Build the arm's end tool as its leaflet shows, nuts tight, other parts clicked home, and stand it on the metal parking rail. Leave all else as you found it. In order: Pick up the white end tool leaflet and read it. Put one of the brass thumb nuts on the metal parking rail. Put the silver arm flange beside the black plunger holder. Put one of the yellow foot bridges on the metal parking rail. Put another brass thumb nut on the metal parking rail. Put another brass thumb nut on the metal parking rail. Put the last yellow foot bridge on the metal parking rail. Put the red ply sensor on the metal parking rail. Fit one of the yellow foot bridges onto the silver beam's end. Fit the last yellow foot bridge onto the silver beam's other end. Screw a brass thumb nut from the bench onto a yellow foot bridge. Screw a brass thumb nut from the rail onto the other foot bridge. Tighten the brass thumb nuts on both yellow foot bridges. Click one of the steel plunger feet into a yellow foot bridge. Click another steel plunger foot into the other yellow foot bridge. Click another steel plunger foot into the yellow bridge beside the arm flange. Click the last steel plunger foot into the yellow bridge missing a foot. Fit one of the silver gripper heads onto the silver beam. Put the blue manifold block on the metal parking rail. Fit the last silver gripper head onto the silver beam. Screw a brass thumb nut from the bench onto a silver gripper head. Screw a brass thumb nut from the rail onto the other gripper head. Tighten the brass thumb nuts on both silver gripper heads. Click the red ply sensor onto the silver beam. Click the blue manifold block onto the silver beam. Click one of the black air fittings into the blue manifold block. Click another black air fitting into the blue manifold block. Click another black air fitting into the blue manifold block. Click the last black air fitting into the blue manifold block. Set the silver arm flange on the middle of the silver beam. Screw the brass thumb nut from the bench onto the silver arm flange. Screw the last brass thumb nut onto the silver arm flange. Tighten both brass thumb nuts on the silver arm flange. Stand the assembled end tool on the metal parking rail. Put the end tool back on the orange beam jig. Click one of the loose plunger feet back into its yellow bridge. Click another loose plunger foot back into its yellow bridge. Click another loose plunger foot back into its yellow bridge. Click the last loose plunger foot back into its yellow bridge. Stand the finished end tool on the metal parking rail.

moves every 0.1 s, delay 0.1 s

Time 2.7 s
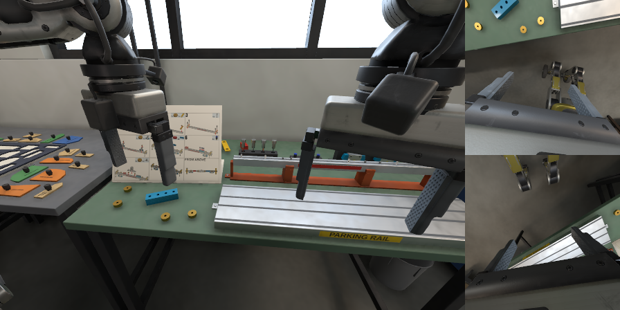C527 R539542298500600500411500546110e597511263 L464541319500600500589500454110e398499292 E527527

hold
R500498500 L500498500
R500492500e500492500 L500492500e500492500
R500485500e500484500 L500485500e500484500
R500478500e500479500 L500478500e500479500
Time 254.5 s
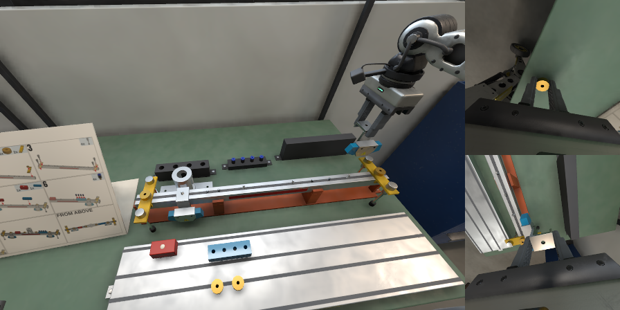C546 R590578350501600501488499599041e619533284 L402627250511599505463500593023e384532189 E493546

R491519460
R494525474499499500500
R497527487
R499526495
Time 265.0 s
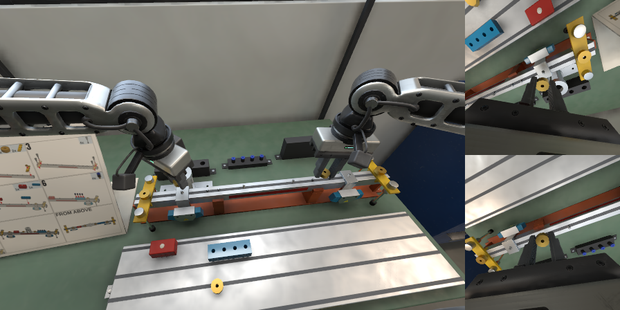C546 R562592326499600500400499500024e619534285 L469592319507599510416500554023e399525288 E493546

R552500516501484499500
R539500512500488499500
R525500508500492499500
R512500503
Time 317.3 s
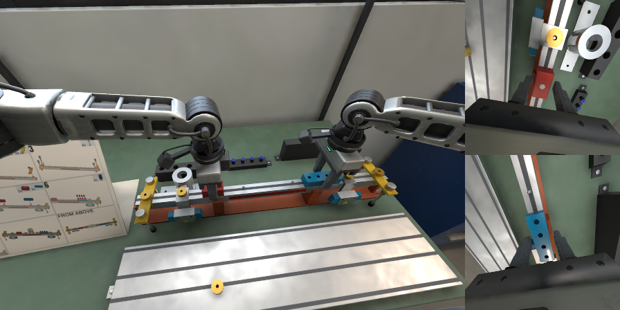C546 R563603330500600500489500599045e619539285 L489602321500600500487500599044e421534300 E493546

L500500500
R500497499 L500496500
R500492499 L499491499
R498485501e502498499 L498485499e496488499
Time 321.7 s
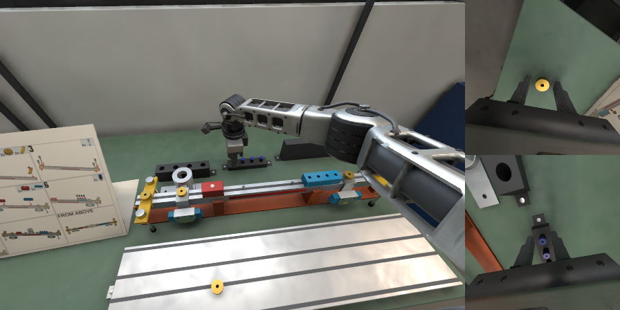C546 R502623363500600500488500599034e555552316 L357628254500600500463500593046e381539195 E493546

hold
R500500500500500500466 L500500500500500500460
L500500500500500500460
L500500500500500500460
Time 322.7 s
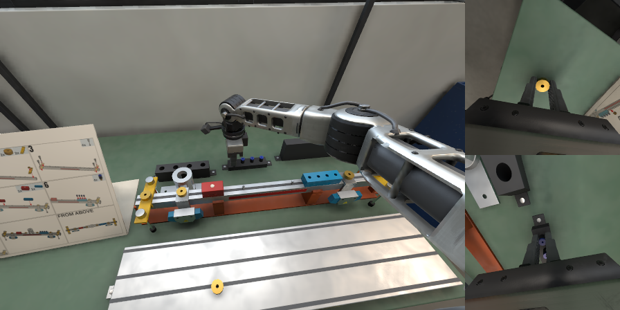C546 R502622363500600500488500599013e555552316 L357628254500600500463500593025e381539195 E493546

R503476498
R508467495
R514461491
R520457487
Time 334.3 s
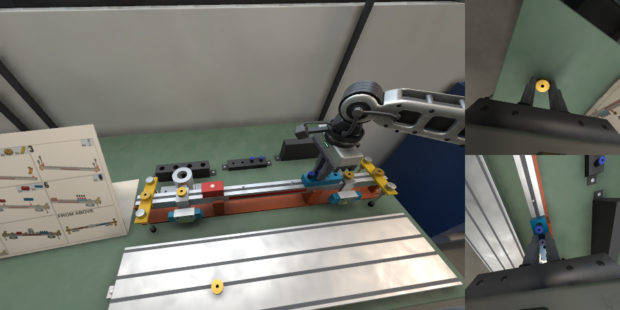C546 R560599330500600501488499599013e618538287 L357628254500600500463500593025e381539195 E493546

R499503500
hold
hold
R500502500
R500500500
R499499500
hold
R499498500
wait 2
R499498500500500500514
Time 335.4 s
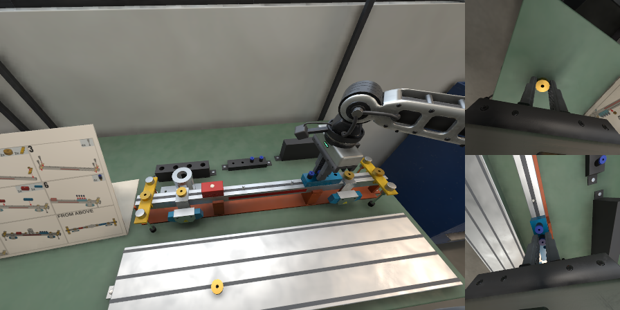C546 R560599330500600501488499599013e617538287 L357628254500600500463500593025e381539195 E493546

R499498500500500500512
hold
R501501500
R501499500
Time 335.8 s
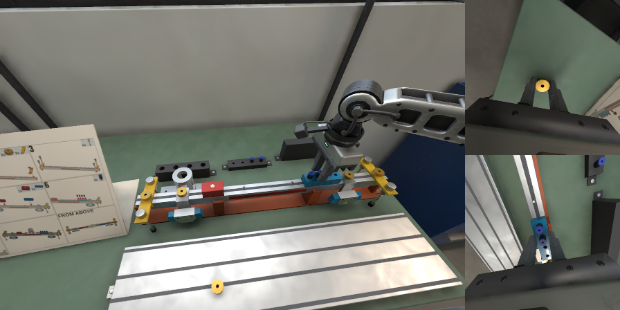C546 R559598330500600501488499599025e617538287 L357628254500600500463500593025e381539195 E493546

R501495500
R500488501
R499481501
R494476505
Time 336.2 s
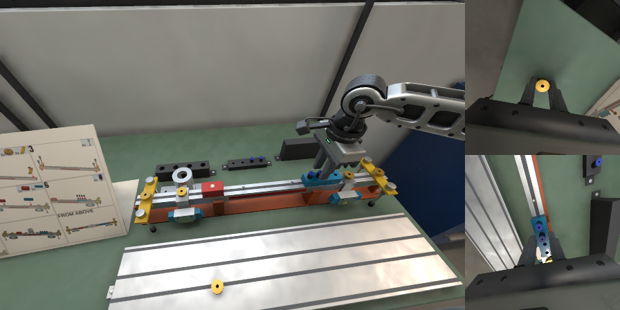C546 R560595330500600501488499599025e618537287 L357628254500600500463500593025e381539195 E493546

R487473511
R477477520500500500509
R468485528
R461492534
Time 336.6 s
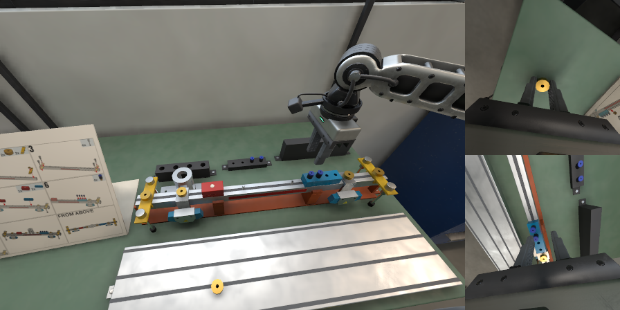C546 R552585336500600501488499599034e613534293 L357628254500600500463500593025e381539195 E493546

R458498537
R459507536e457501531
R463519533500500500500e459504525
R469531528
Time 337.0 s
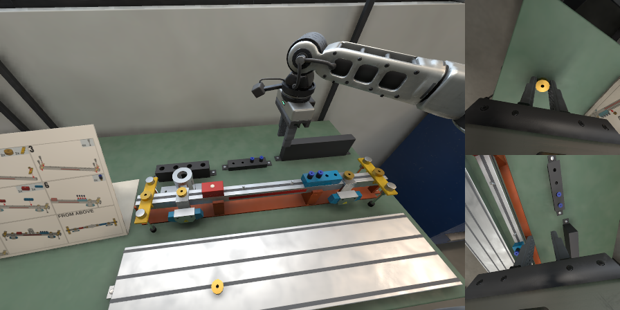C546 R535586351500600501488499599034e596535308 L357629254500600500463500593025e381539195 E493546

R474542524
R477547521
R480547519
R484539515
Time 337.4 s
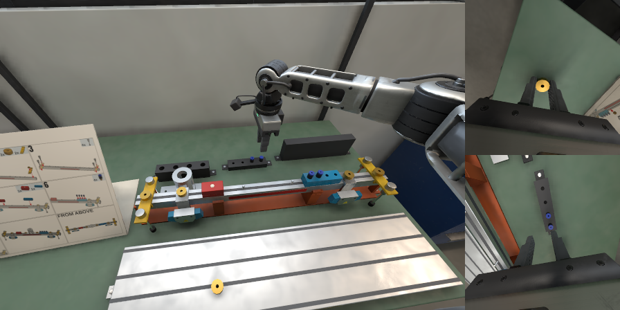C546 R523602361500600500488500599034e580540314 L357628254500600500463500593025e381539195 E493546

R489528510
R494516506
R498507502
hold
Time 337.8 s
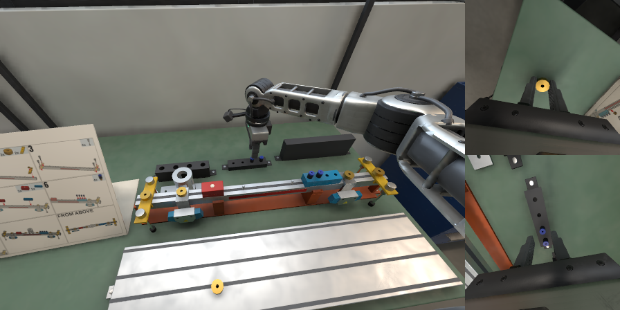C546 R519612365500600500488500599034e571546316 L357628254500600500463500593025e381539195 E493546

hold
hold
R500504500
R500508500
R500514500
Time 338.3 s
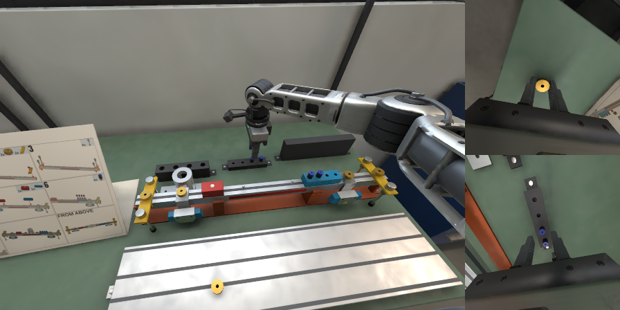C546 R519613365500600501488499599034e571547316 L357628254500600500463500593025e381539195 E493546

R499518500
R499518499
R499514500
R500509500
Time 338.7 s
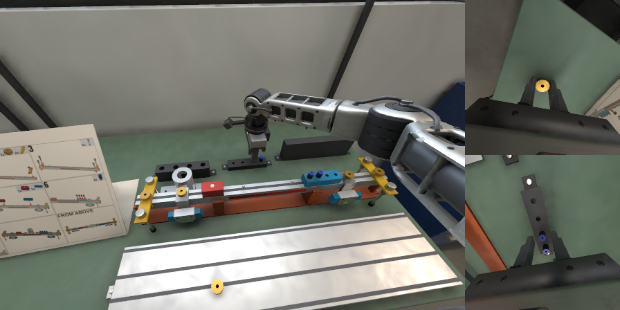C546 R519620365500600501488499599034e570550315 L357628254500600500463500593025e381539195 E493546

R500505500
hold
hold
R500500500500500500466
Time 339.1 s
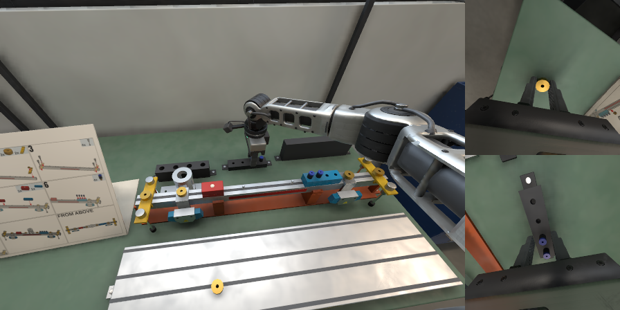C546 R519623365500600501488499599034e569551315 L357628254500600500463500593025e381539195 E493546

hold
hold
hold
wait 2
R500496500
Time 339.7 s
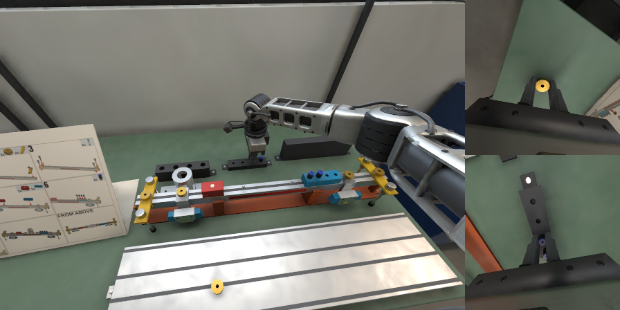C546 R519623365500600501488499599013e569551315 L357628254500600500463500593025e381539195 E493546

R500490500
R502481499
R504473498
R510464493
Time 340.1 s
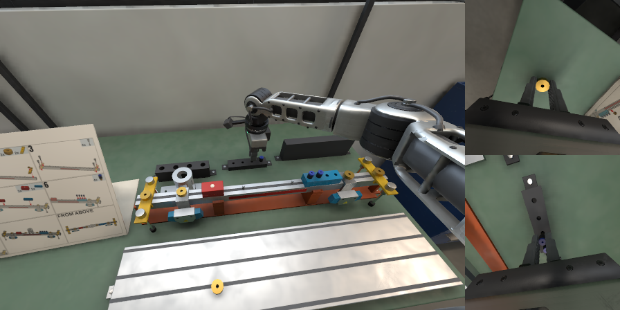C546 R520617364500600501488499599013e570549315 L357628254500600500463500593025e381539195 E493546

R516458489499500500500
R524455488
R530457490
R539469495
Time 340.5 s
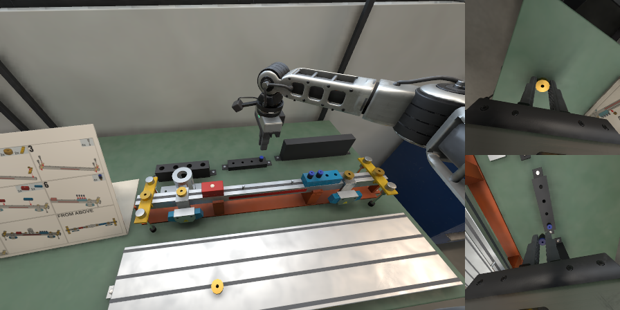C546 R527599360500600501488499599013e581541314 L357628254500600500463500593025e381539195 E493546

R546482500
R550493494
R551498483
R546500468
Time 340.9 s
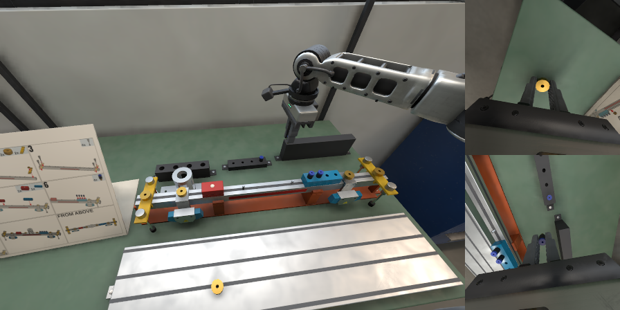C546 R547592358500600500488500599013e595537308 L357628254500600500463500593025e381539195 E493546

R539500457
R531500451
R524500452
R516500462
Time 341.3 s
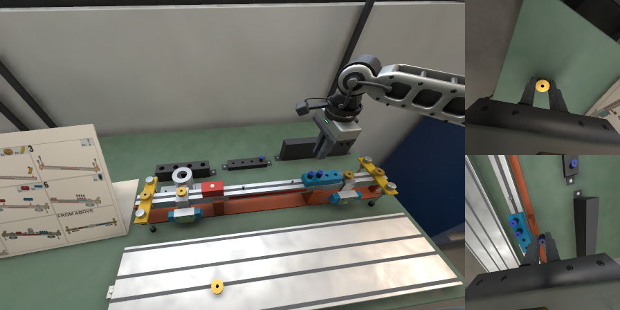C546 R563592340500600501488499599013e614536292 L357628254500600500463500593025e381539195 E493546

R510501475
R504501488
hold
hold
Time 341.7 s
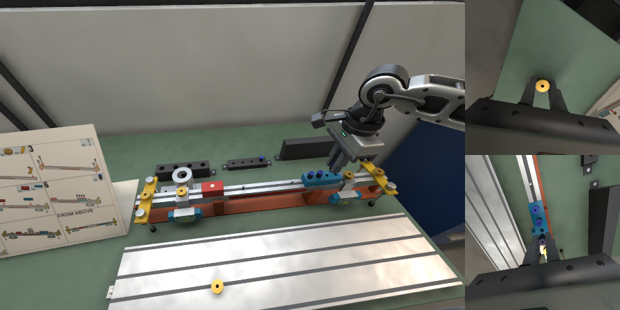C546 R567592331500600500488500599013e620536282 L357628254500600500463500593025e381539195 E493546

R500500500
R500500500
R499502500
R498505500
R499508500501500501500
R499509500
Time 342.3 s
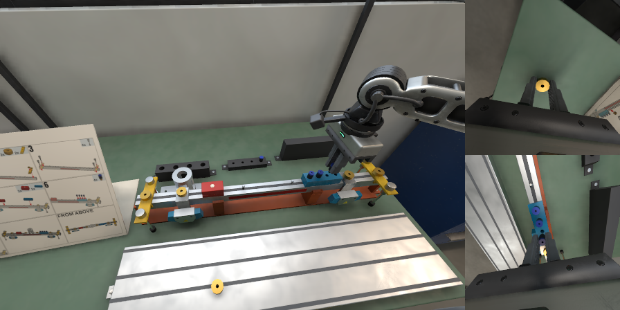C546 R566593331500600500488500599013e620536283 L357628254500600500463500593025e381539195 E493546

R499510500
R499510500
R500509500e499500501
R500507500e499499501
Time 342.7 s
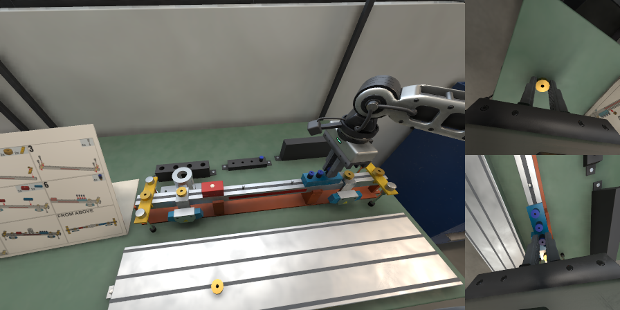C546 R566597331499600501488499599013e620537282 L357628254500600500463500593025e381539195 E493546

R500505501e499498502
R500504500e499501501
Re500501500
hold
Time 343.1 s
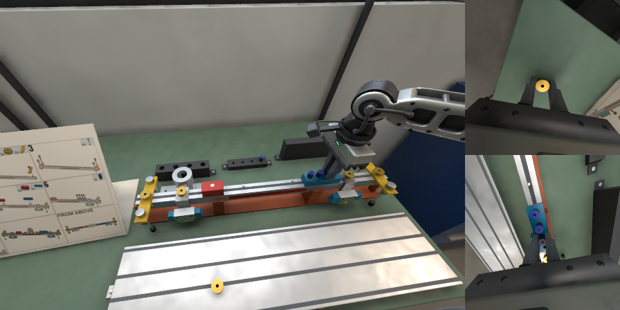C546 R566598331500600501488499599013e620537283 L357628254500600501463499593025e381539195 E493546

hold
hold
R500503500
R500501500
R500500500
R500498500
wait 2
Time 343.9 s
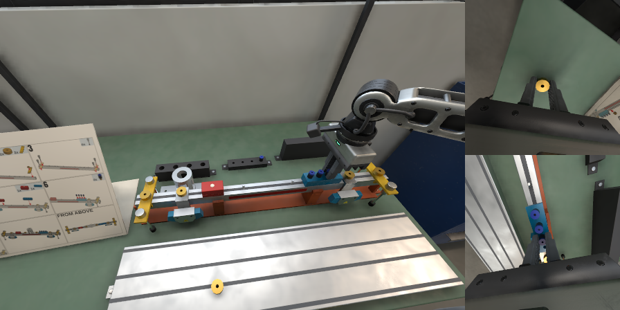C546 R566598330500600501488499599013e620536283 L357628254500600500463500593025e381539195 E493546

hold
R500498500500500500515
R500498500500500500512
hold
hold
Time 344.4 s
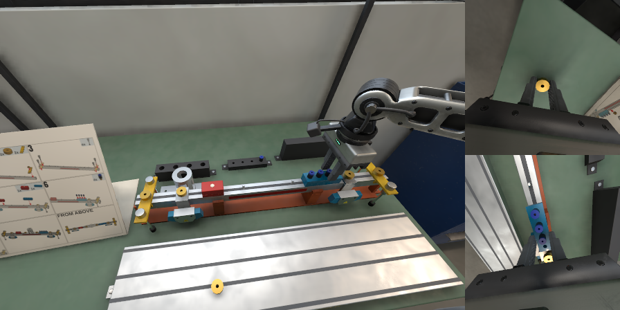C546 R566598331500600501488499599025e620536283 L357628254500600500463500593025e381539195 E493546

R500498500
R500494500
R499489501
R497483503
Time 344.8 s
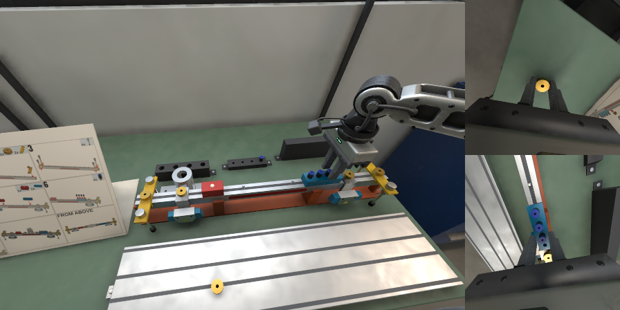C546 R566596331500600501488499599025e620536283 L357628254500600500463500593025e381539195 E493546

R490482509
R480486519
R469492529500500500509
R461496537
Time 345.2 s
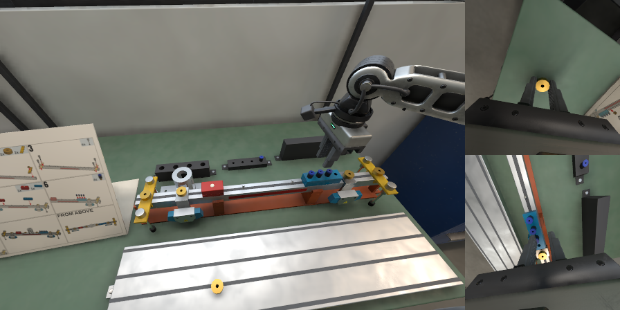C546 R560590336499600501488499599025e617535288 L357628254500600500463500593025e381539195 E493546

R457501540
R457505540
R461514536500500500500
R466527532
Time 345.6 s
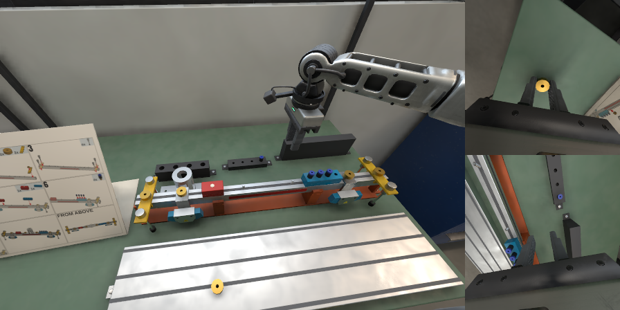C546 R542590353500600500488500599034e600536305 L357628254500600500463500593025e381539195 E493546

R472538527
R477545522
R482540517
R488530512
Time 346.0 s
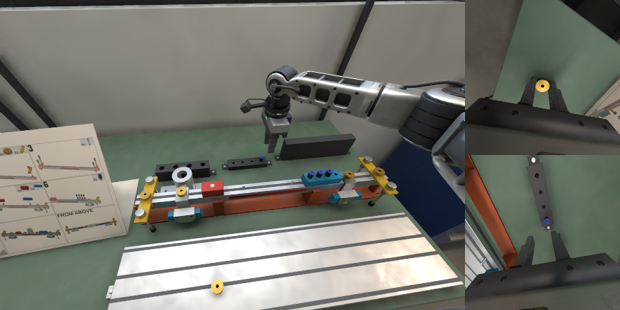C546 R530606363500600500488500599034e583542313 L357628254500600500463500593025e381539195 E493546

R494517507
hold
R500502501
hold
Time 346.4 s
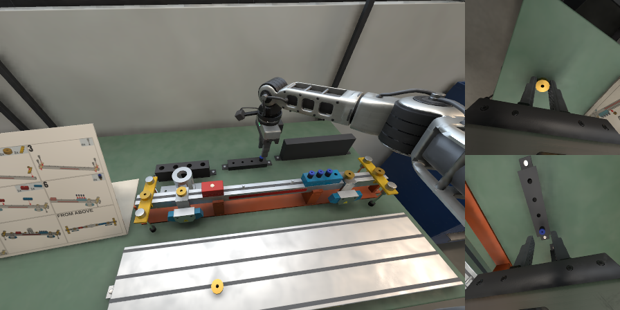C546 R528612366500600500488500599034e577546314 L357628254500600500463500593025e381539195 E493546

R500500500500500499500
hold
hold
R500504500
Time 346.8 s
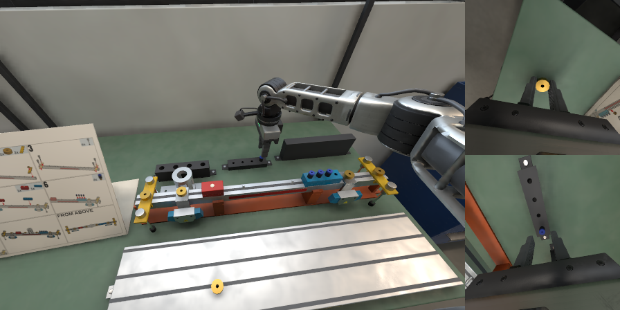C546 R528612366500600500488500599034e577546315 L357628254500600500463500593025e381539195 E493546

R500508500
R500514499
R500518499
R499518499
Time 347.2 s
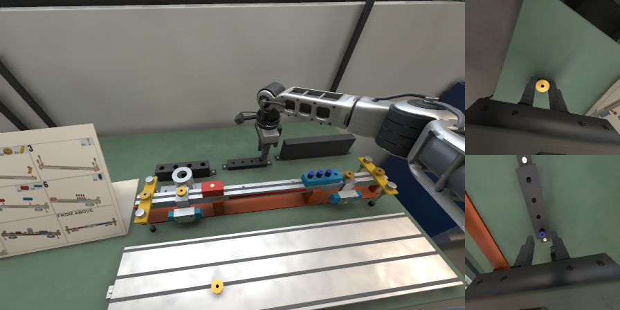C546 R528617366500600500488500599034e576548314 L357628254500600500463500593025e381539195 E493546

R499514500
R500510500
R500505500
hold
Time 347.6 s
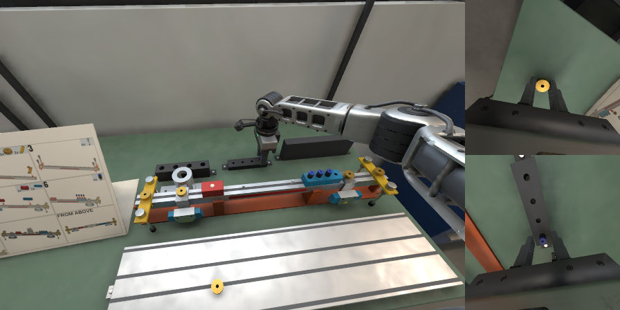C546 R527622366500600500488500599034e575551314 L357628254500600500463500593025e381539195 E493546

R500500500
R500500500500500500466
hold
hold
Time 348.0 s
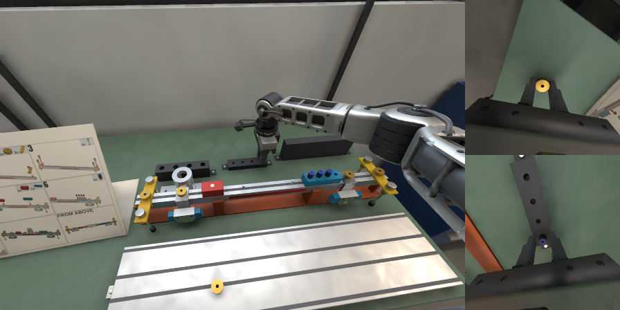C546 R527622366500600500488500599014e575551314 L357628254500600500463500593025e381539195 E493546

hold
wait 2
R500496500
R501491500
R502482499
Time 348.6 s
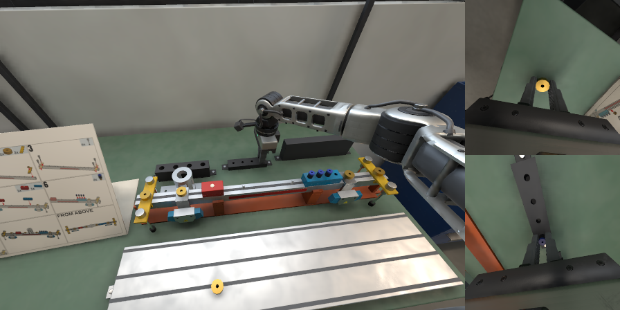C546 R527621366500600500488500599013e575551314 L357628254500600500463500593025e381539195 E493546

R504473497
R509464493
R515458489
R522455488
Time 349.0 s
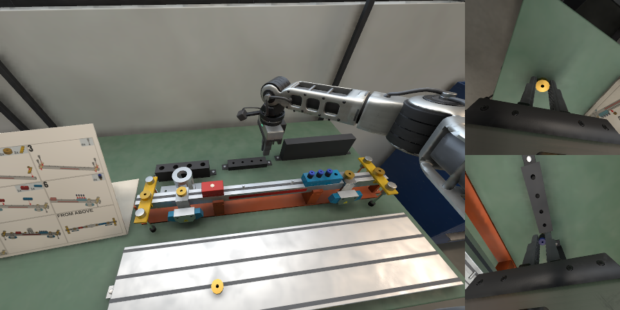C546 R530609364500600501488499599013e580545314 L357628254500600500463500593025e381539195 E493546

R529457489
R538468495
R545481499
R549492494
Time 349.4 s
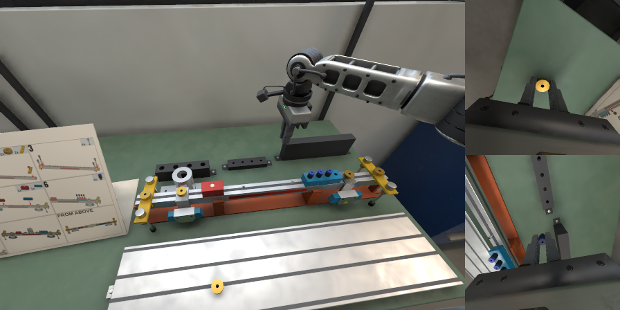C546 R544593360500600501488499599013e593538309 L357628254500600500463500593025e381539195 E493546

R549497484
R544500469e541495465
R537501457
R528500451
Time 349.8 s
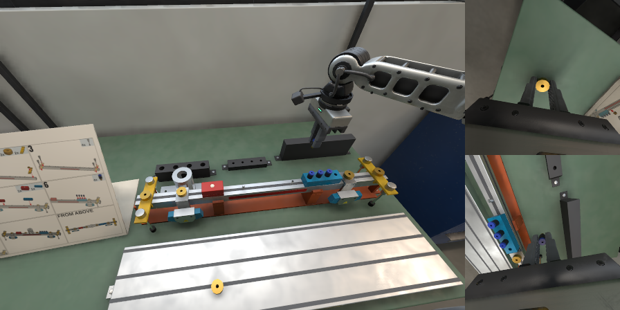C546 R564592351500600501488499599013e608536298 L357628254500600500463500593025e381540195 E493546

R522500451
R515500462
R509501475
R503501489
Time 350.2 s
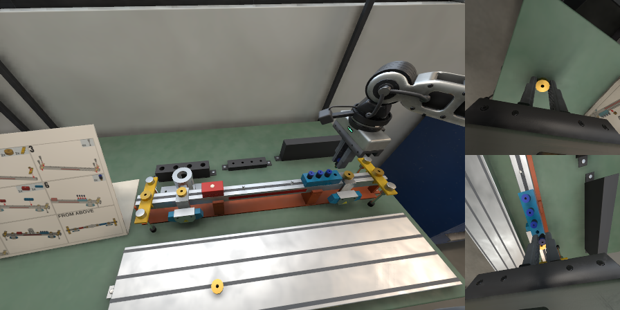C546 R572592334500600501488499599013e621535281 L357629254500600500463500593025e381539195 E493546

R501500497
hold
hold
R499502500
R498505500
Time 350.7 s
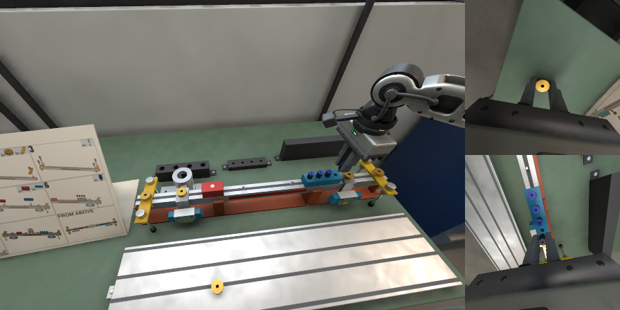C546 R573592331500600500488500599013e622535279 L357629254500600500463500593025e381539195 E493546

R498508500500500501500
R499509500501500501500
R500510500
R500510500
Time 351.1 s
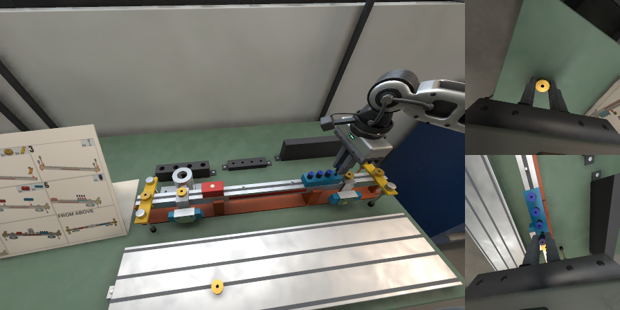C546 R572595331500600501488499599013e622536279 L357629254500600500463500593025e381539195 E493546

R500509500
R500508500
R500505500
R500503500
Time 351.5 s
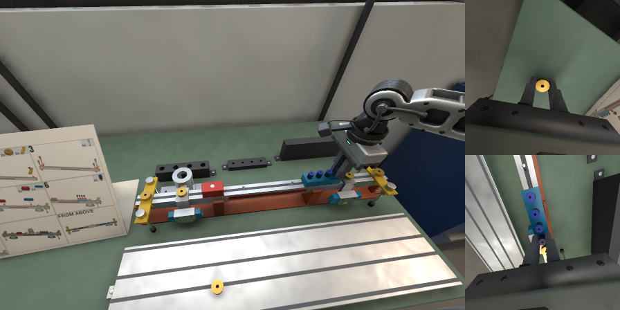C546 R572598331500600501488499599013e622537279 L357629254500600500463500593025e381539195 E493546

R500503500
hold
hold
R500501500
R500500500
R500499500
R500498500
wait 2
R500498500500500500514
R500498500500500500512
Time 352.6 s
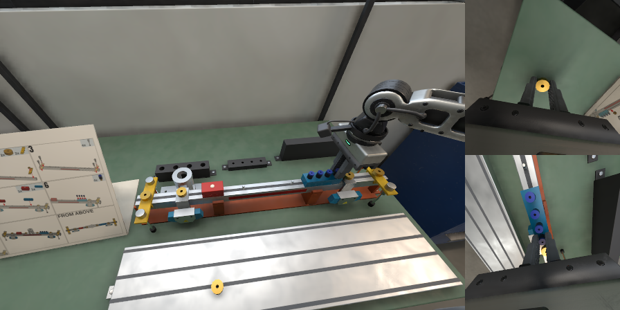C546 R572599331500600501488499599013e622537279 L357628254500600500463500593025e381539195 E493546

hold
hold
R500498500
R500494500
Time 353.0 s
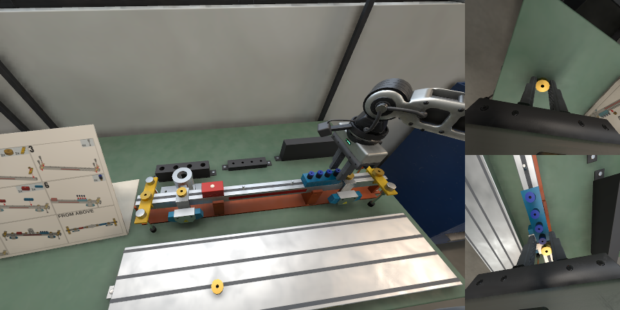C546 R572598331500600501488499599027e622537279 L357629254500600500463500593025e381539195 E493546

R498487500500501500500
R494481500500503500500
R482481501500507500540
R465487502500513500540
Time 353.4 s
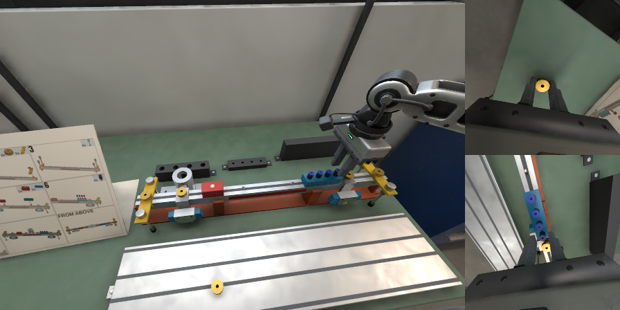C546 R571593331500600501490499600025e622536279 L357629254500600500463500593025e381539195 E493546

R450493504500519500540e475498537
R441498504500523500523
R436499504500525500500
R434500503500526500500
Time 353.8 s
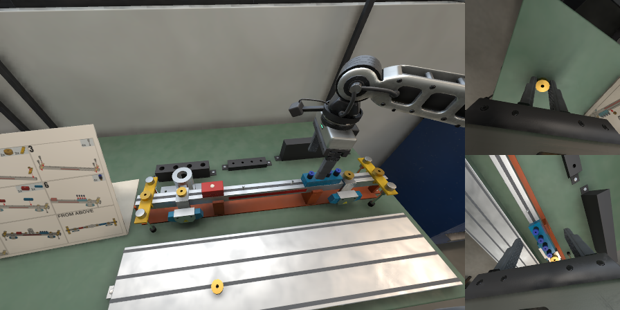C546 R552589333500600501516499599084e613535293 L357628254500600500463500593025e381539195 E493546

R434500504500527500500
R434500504500527501500
R434500503500526501500e446500528
R435500503500526501500
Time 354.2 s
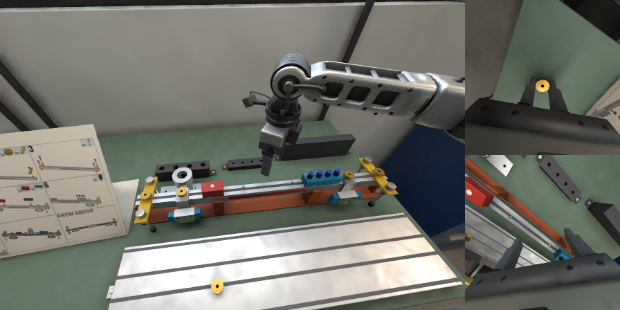C546 R524589334501600501552499585084e591537310 L357628254500600500463500593025e381539195 E493546

R435500504500526500500
R434500504500526500500
R435501504501526500500
R437503504501526501500
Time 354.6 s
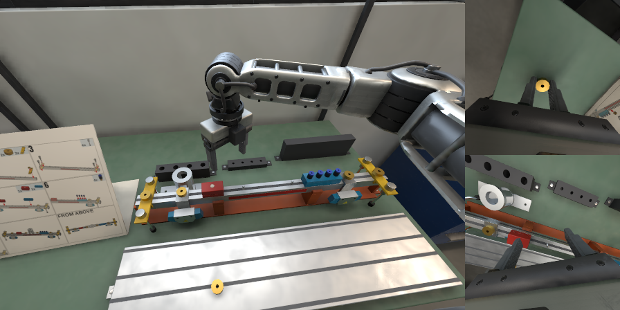C546 R495589335501600499580499560084e565537318 L357628254500600500463500593025e381539195 E493546

R442511504501525501500
R451522504500524501500
R464527503500520501500
R478525502501515500500
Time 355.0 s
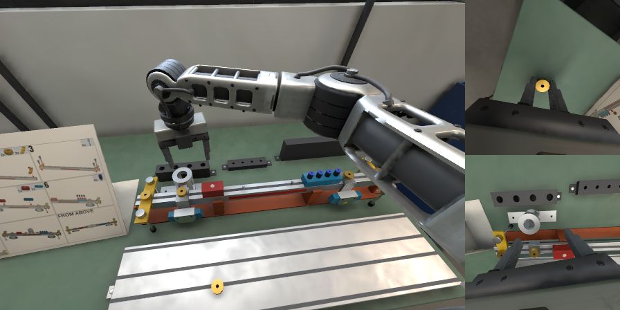C546 R471594337501600499596499526084e539539316 L357628254500600500463500593025e381539195 E493546

R489517502501509500500
R496508501
R500502501
hold
